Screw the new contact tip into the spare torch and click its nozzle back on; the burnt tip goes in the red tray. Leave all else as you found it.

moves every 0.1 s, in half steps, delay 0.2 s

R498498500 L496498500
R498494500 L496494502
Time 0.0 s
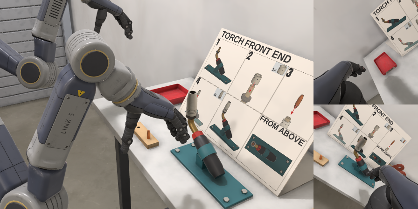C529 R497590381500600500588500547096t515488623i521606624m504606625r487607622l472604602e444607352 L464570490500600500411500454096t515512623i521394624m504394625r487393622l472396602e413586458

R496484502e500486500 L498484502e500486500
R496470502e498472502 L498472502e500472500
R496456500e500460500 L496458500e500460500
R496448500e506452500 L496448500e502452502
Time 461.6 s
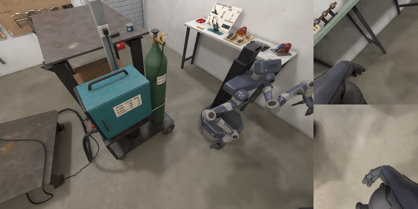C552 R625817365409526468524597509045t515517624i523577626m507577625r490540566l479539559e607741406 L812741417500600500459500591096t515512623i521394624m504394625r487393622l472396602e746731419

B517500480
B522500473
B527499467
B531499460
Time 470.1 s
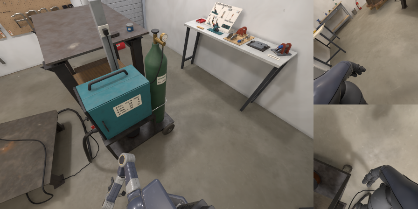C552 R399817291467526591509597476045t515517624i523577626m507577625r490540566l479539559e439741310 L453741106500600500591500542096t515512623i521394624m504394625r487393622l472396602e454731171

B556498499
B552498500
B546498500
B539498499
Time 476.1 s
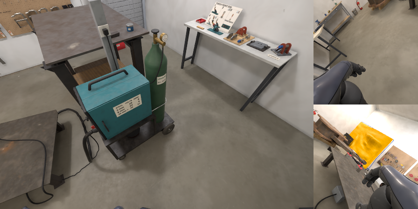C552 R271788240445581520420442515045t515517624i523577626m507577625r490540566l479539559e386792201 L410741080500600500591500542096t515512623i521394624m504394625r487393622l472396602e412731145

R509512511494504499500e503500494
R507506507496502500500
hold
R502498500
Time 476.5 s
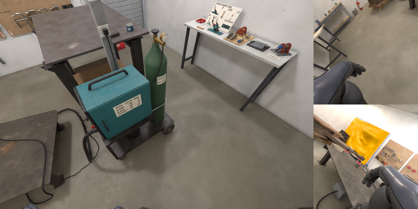C552 R272793243445582518422442523045t515517624i523577626m507577625r490540566l479539559e388793200 L410741080500600500591500542096t515512623i521394624m504394625r487393622l472396602e412731145

hold
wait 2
B501501498
B503504491
B507509481
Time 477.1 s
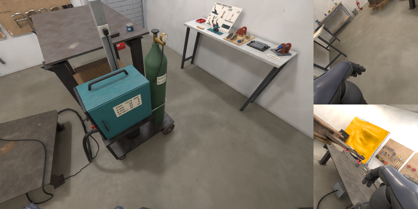C552 R273794243445582517422443524045t515517624i523577626m507577625r490540566l479539559e388793200 L410741080500600500591500541096t515512623i521394624m504394625r487393622l472396602e412731145

B511514471
B515518463
B518522454
B521526446
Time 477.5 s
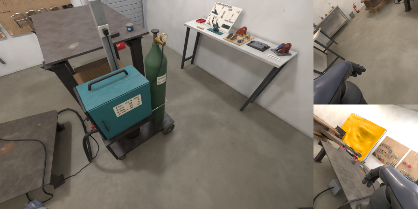C552 R277793251447582521423443530045t515517624i523577626m507577625r490540566l479539559e388793199 L403741078500600500594500535096t515512623i521394624m504394625r487393622l472396602e410731144

B523529439
B526531433
B529533428
B530535424
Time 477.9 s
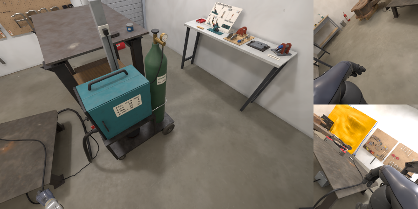C552 R290793268451582529430443542045t515517624i523577626m507577625r490540566l479539559e390793199 L384741077500600500598500519096t515512623i521394624m504394625r487393622l472396602e402731140

B531536422
B532536420
B532536420
B531535422
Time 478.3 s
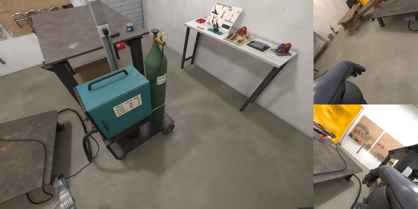C552 R311793288459582540441443557045t515517624i523577626m507577625r490540566l479539559e393793197 L359741080500600500600500495096t515512623i521394624m504394625r487393622l472396602e391731138

B530534425
B528533428
B526531433
B524529439
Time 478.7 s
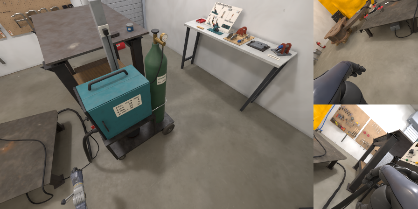C552 R337793303470582548457443570045t515517624i523577626m507577625r490540566l479539559e395793195 L334741090500600500596500472096t515512623i521394624m504394625r487393622l472396602e379731138

B521525446
B518522454
B514518462
B510513471
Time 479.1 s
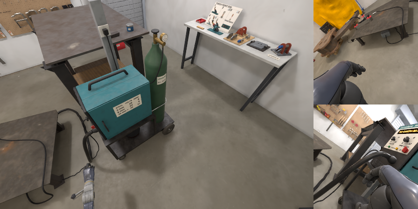C552 R356793309478582553468443576045t515517624i523577626m507577625r490540566l479539559e396793193 L319741099500600500590500457096t515512623i521394624m504394625r487393622l472396602e370731140

B507509481
B503504491
hold
hold
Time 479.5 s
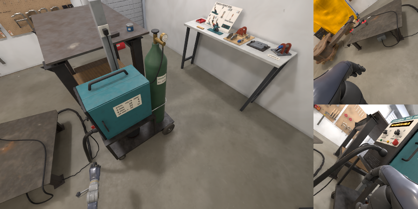C552 R368793312483582555476443578045t515517624i523577626m507577625r490540566l479539559e397793192 L311741106500600500586500448096t515512623i521394624m504394625r487393622l472396602e366731141

hold
hold
B501499502
B504493512
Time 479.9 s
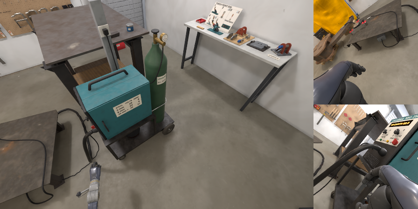C552 R369794312483582555476443578045t515517624i523577626m507577625r490540566l479539559e397793192 L311741106500600500586500448096t515512623i521394624m504394625r487393622l472396602e366731142

B511484528
B518476543
B523469555
B525465563
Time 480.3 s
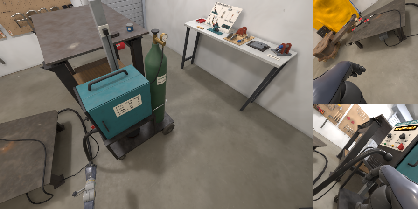C552 R356793313480582554471443577045t515517624i523577626m507577625r490540566l479539559e393793195 L310741104500600500588500453096t515512623i521394624m504394625r487393622l472396602e364731143

B526464566
B525466563
B522470555
B517477543
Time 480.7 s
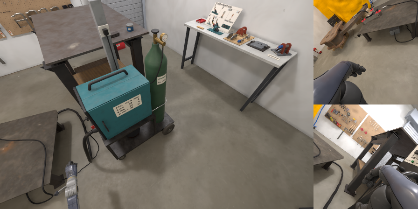C552 R319794314471582549459443571045t515517624i523577626m507577625r490540566l479539559e374793204 L309741100500600500595500469096t515512623i521394624m504394625r487393622l472396602e354731147

B511486527
B504494511
B502496501
B505492499
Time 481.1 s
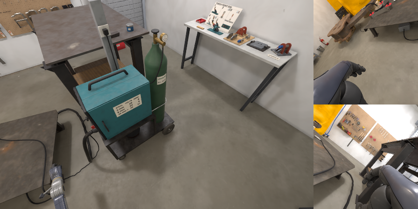C552 R289794309465582545450443565045t515517624i523577626m507577625r490540566l479539559e358793207 L308741096500600500598500482096t515512623i521394624m504394625r487393622l472396602e347730149

B511485499
B515478499
B519472500
B522467500
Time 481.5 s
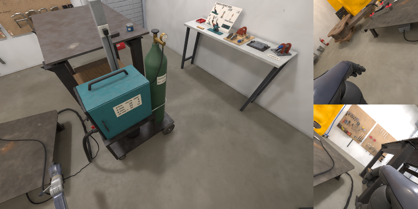C552 R286793314465582545450443565045t515517624i523577626m507577625r490540566l479539559e356793211 L305741101500600500598500482096t515512623i521394624m504394625r487393622l472396602e344731153

B525463500
B528458500
B531454500
B534450499
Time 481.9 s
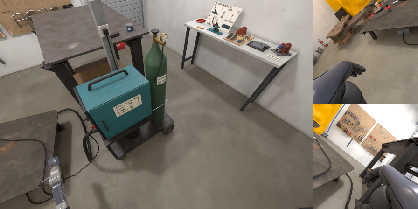C552 R278793327465582545450443565045t515517624i523577626m507577625r490540566l479539559e347793225 L296741114500600500598500482096t515512623i521394624m504394625r487393622l472396602e335731167

B536447499
B537445500
B539444500
B540442500
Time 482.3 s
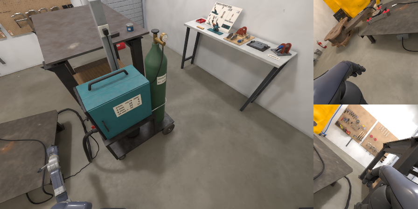C552 R262794352465582545450443565045t515517624i523577626m507577625r490540566l479539559e332793247 L280741139500600500598500481096t515512623i521394624m504394625r487393622l472396602e321731189

B540441500
B539441500
B539442499
B538443499
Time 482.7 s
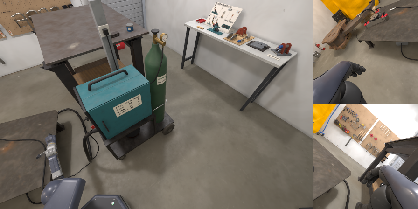C552 R247794375465582545450443565045t515517624i523577626m507577625r490540566l479539559e315793273 L265741162500600500598500482096t515512623i521394624m504394625r487393622l472396602e304731215

B537446500
B535448500
B533451500
B531455500
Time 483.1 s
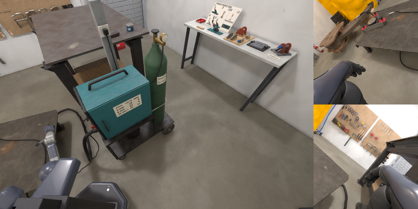C552 R229794403465582545450443565045t515517624i523577626m507577625r490540566l479539559e299793298 L246741190500600500598500481096t515512623i521394624m504394625r487393622l472396602e287731240

B528459500
B525464499
B521469499
B517474500
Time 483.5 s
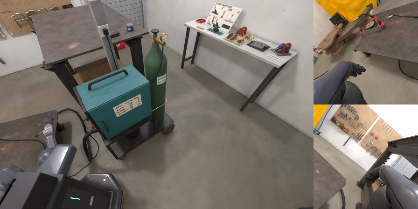C552 R216794423465582545450443565045t515517624i523577626m507577625r490540566l479539559e286793319 L233741210500600500598500481096t515512623i521394624m504394625r487393622l472396602e274731260

B513480500
B510486500
B506492500
hold
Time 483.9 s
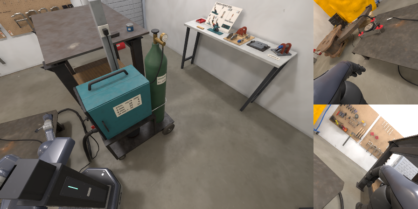C552 R209794434465582545450443565045t515517624i523577626m507577625r490540566l479539559e278793331 L227741221500600500598500481096t515512623i521394624m504394625r487393622l472396602e266731272

hold
R506514503498500498500
R509538509494500495500
R513554512491502495500
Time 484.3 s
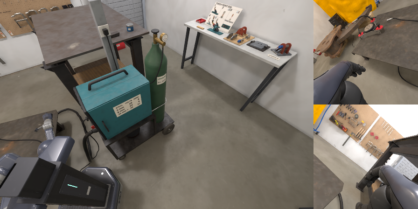C552 R208793435465582545450443565045t515517624i523577626m507577625r490540566l479539559e277793333 L226741222500600500598500481096t515512623i521394624m504394625r487393622l472396602e265731274

R515558510491502495500
R517566510489502493500
R518574514487502490500
R522582517487502490500
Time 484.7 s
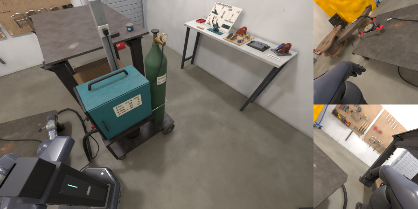C552 R211806437470587540448450569045t515517624i523577626m507577625r490540566l479539559e278794334 L226741222500600500598500481096t515512623i521394624m504394625r487393622l472396602e265731274

R524588517485502490500
R524594515485502488500
R525594513485502488500
R526592515483502488500
